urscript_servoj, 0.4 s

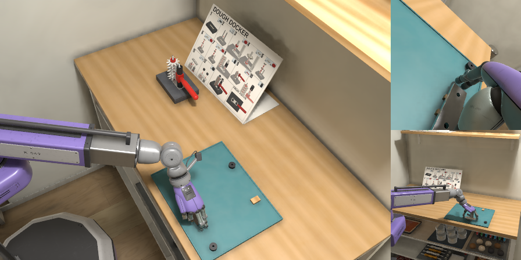R joints 46 80 111 -35 -63 70, 441 -531 26, 0 0 -100, -25 -97 0, 93, tips 15 -9 122, 24 103 119, 6 104 123, -9 31 78, -18 33 70. Torso joints 708. Base. Camera 29 -940 1172, 45 44 -78, 70 -71 0
servoj([0.8037, 1.3993, 0.111, -0.6097, -1.1065, 1.2135])
rq_move(0)
set_thumb([0.015, -0.009, 0.122])
set_index([0.024, 0.103, 0.119])
set_middle([0.006, 0.104, 0.123])
set_ring([-0.009, 0.031, 0.078])
set_little([-0.018, 0.033, 0.070])
set_torso([0.708])
set_base([0.000, 0.000, 0.0000])

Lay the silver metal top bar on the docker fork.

rq_move(28)
set_thumb([0.015, -0.001, 0.122])
set_index([0.024, 0.095, 0.122])
set_middle([0.006, 0.097, 0.123])
set_ring([-0.008, 0.030, 0.077])
set_little([-0.018, 0.033, 0.071])
